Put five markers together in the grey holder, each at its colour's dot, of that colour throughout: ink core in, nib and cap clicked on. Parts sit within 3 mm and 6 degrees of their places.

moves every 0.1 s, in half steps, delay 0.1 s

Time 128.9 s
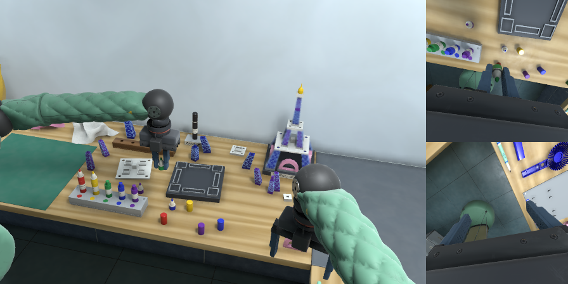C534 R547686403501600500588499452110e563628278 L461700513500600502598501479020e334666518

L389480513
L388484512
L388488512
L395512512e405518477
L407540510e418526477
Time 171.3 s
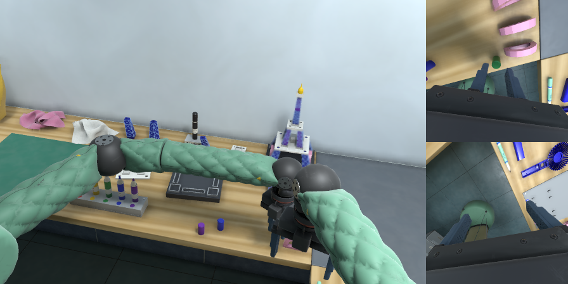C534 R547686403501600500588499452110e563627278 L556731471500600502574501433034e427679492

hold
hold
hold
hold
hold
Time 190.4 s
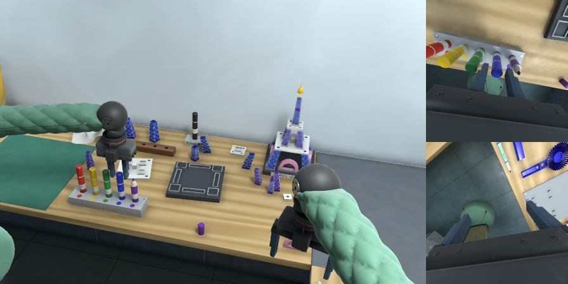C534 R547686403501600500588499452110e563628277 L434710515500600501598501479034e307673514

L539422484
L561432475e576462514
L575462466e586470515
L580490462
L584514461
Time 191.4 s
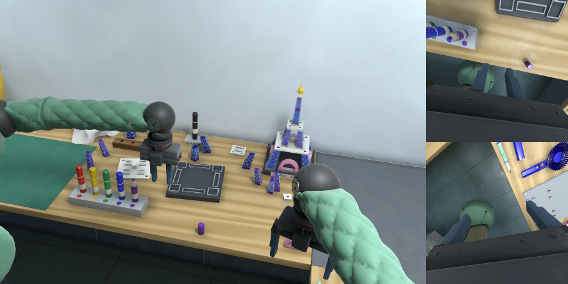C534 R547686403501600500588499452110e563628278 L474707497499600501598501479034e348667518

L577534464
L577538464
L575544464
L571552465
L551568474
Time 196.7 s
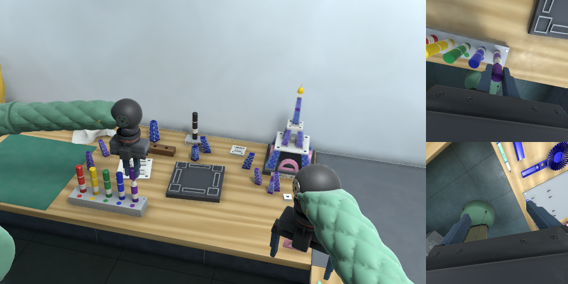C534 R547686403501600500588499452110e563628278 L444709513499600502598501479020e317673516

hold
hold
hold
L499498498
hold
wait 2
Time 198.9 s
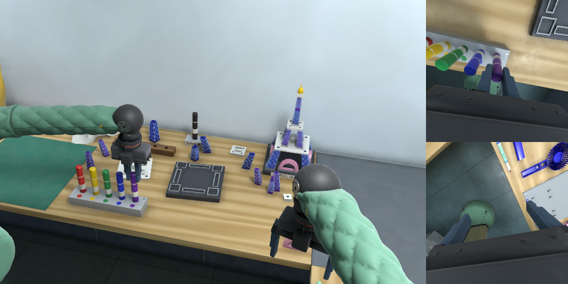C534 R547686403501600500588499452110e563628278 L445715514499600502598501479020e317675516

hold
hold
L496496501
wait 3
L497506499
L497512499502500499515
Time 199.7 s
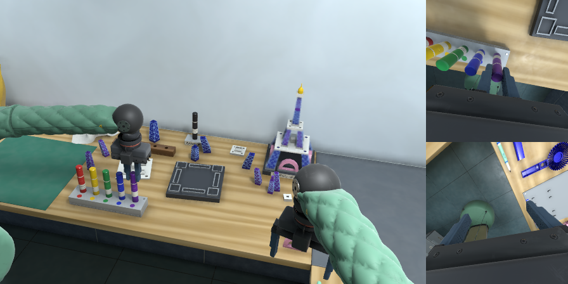C534 R547686403501600500588499452110e563628278 L445715514499600501598501479020e317675516

L497508499502500499511
hold
hold
L497498499500500500500
hold
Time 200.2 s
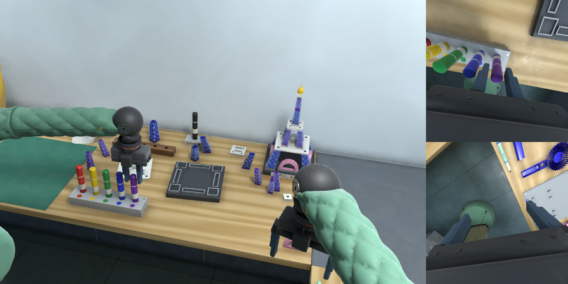C534 R547686403501600500588499452110e563628278 L445716514499600502598501479031e317676517

hold
L496484499
L496466499
L496444499e510472499
L494428500500500500540
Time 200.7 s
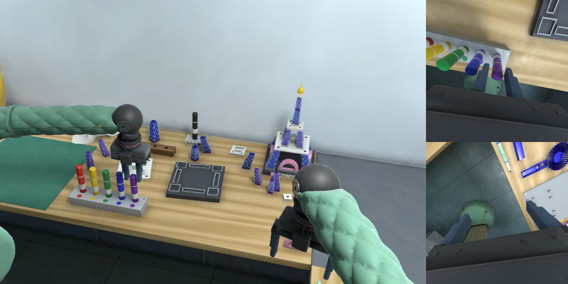C534 R547686403501600500588499452110e563628278 L444712514499600502598501479031e317672516

L485420500500500500540
L474422504500500500540
L459432509500500500540
L449442510500500500540
L454460508500500500531
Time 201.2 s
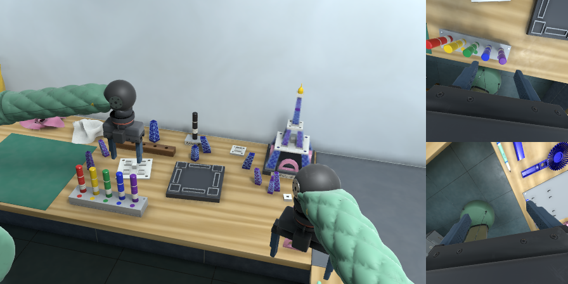C534 R547686403501600500588499452110e563628278 L438693515499600502598501479089e311665514

L466476506
L482490503
hold
hold
hold
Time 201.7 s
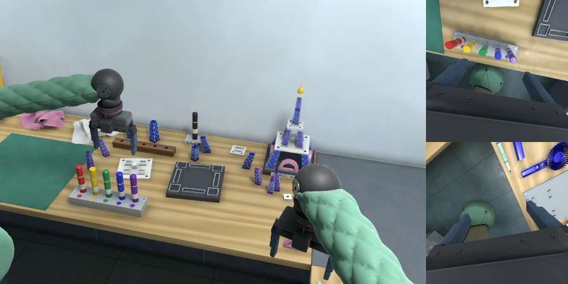C534 R547686403501600500588499452110e563628278 L432689516499600502598501479110e308665513

hold
hold
hold
hold
hold
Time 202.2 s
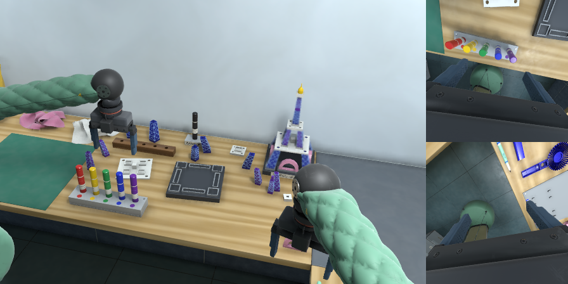C534 R547686403501600500588499452110e563628278 L432689516499600502598501479110e308665513

hold
hold
hold
hold
hold
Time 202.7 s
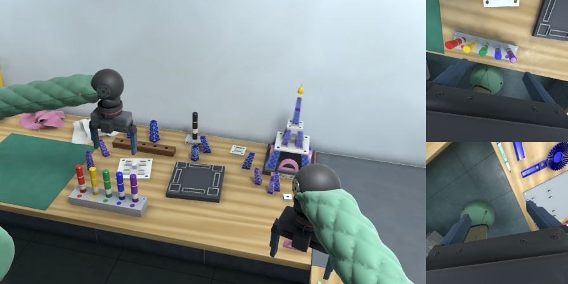C534 R547686403501600500588499452110e563628278 L432689516499600502598501479110e308665513

done
